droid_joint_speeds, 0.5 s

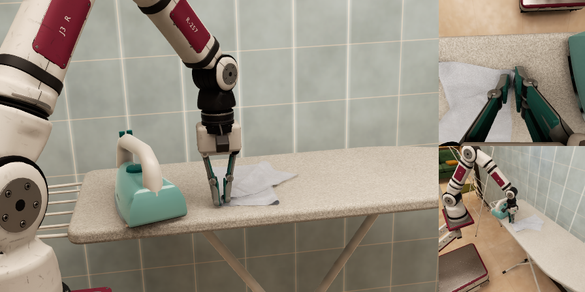R joints 38 29 -8 109 6 41 -48, 646 -339 903, 1 0 -100, 4 100 0, 10. Torso joints 364. Camera -384 -213 1302, 95 -12 -28, -14 -99 -5

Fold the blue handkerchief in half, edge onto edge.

[-0.01, -0.04, -0.01, -0.02, -0.01, 0.06, 0.01, 0.71, 0.000]
